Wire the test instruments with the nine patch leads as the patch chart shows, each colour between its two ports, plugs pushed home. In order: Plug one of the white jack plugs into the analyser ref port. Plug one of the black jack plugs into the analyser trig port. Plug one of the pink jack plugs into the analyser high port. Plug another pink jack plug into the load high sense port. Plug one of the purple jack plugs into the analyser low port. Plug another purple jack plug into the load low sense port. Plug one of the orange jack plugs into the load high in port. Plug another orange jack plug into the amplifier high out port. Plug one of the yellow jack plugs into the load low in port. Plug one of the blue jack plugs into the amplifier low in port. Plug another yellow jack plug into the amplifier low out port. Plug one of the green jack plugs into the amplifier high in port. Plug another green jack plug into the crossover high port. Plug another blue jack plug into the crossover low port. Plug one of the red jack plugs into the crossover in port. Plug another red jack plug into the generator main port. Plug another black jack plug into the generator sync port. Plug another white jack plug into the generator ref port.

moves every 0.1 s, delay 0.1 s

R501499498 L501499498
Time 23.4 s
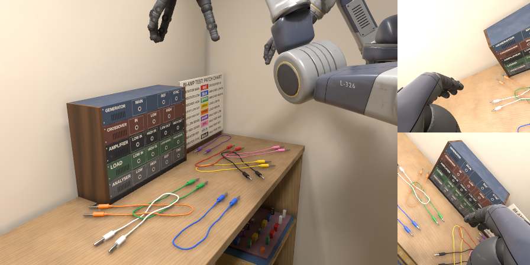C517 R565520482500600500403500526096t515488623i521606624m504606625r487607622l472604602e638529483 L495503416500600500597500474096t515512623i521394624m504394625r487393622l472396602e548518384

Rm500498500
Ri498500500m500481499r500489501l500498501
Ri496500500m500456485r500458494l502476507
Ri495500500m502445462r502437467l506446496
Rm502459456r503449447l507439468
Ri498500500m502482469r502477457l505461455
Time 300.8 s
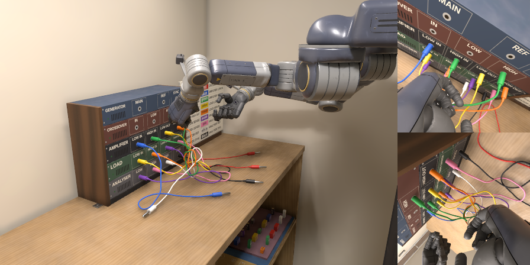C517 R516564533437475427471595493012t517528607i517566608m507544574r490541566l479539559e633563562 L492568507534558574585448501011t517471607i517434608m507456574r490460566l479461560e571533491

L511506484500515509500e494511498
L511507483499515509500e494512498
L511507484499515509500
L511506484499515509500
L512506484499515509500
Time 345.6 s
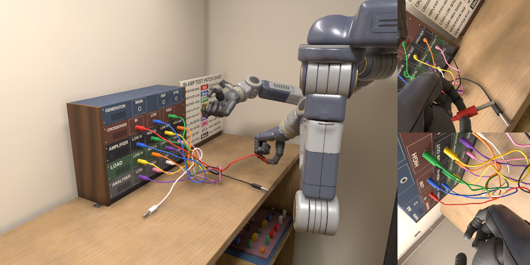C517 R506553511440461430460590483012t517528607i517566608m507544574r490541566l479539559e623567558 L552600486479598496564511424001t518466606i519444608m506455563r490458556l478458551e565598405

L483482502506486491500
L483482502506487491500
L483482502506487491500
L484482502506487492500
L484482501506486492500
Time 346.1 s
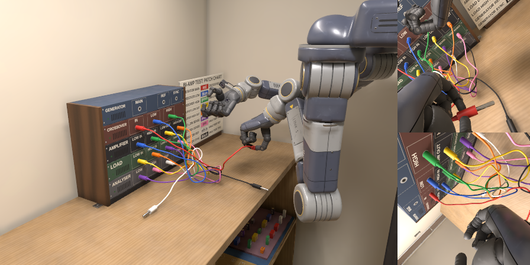C517 R506553511440461430460590483012t517528607i517566608m507544574r490541566l479539559e623567558 L543590488497600504583505445001t518466606i519444608m506455563r490458556l478458551e571599419

L483483501506486491500
L481484501506486491500
L480486500505486492500
L479487499505486493500e502491532
L478487499505485493500e505488534
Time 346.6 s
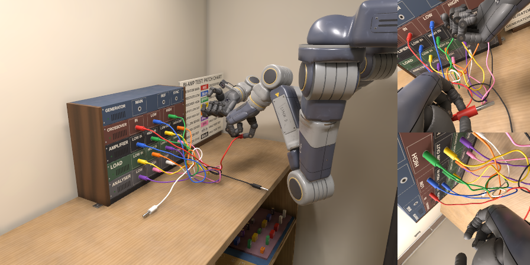C517 R506553511440461430460590483012t517528607i517566608m507544574r490541566l479539559e623567558 L534582489510598515594496467001t518466606i519444608m506455563r490458556l478458551e573596436

L478488500505485492500e508484537
L478489499504485492500e509481537
L479488499504486493500e506479536
L479488499505486493500e502477535
L478489498505485492500e498477533
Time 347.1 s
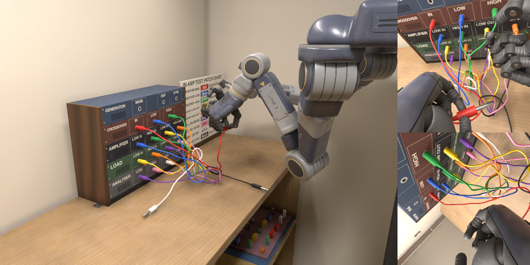C517 R506553511440461430460590483012t517528607i517566608m507544574r490541566l479539559e623567558 L520574490519594529598481496001t518466606i519444608m506455563r490458556l478458551e576587456

L478489498504485492500e494476530
L479489498504485493500e494475527
L479490498505485494500e496474525
L479491498505485494500e495472524
L479492498505485493500e494471523
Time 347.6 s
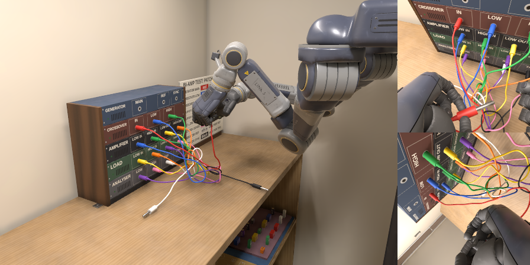C517 R506554511440461430460590483012t517528607i517566608m507544574r490541566l479539559e623567558 L508568490522587544592466521001t518466606i519444608m506455563r490458556l478458551e574573473

L478492498505485493500e493469521
L478492497505485494500e492469519
L479492497505485494500e492469517
L479492498505484493500e490468515
L480491498505484493500e489467513
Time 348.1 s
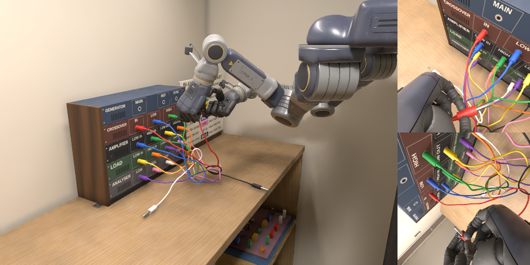C517 R506553511440461430460590483012t517528607i517566608m507544574r490541566l479539559e623567558 L496564490519579558577451542001t518466606i519444608m506455563r490458556l478458551e570556484

L480492498505485494500e489468511
L479492498505485494500e488468509
L479492498504485493500e486468507
L480492498504485493500e484473504
L480492498505485494500e482481501
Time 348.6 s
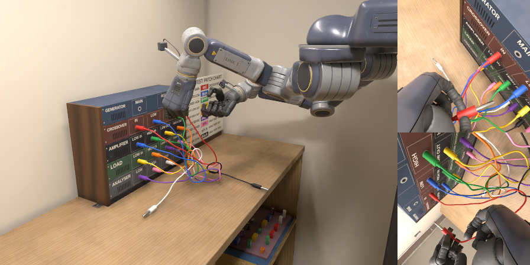C517 R506554511440461430460590483012t517528607i517566608m507544574r490541566l479539559e623567558 L483559490510571569555438556001t518466606i519444608m506455563r490458556l478458551e563537490

L479494500505486494500e480487499
L479496502504488495500
L480501504502493497500
L482506507501497499500
L483509509
